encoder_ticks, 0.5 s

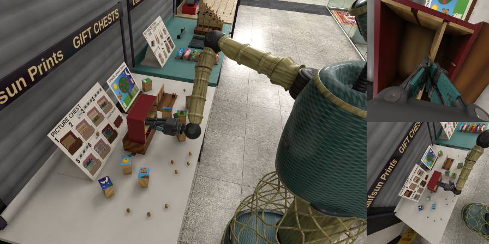R joints 97 48 39 121 158 -92 41, 758 -306 134, 97 -22 -1, -1 0 -100, 4. Torso joints 703. Base. Camera 621 647 987, -3 -75 -66, -100 0 5
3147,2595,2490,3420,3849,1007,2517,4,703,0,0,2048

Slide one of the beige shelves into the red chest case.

3145,2594,2489,3419,3845,1003,2517,20,703,0,0,2048
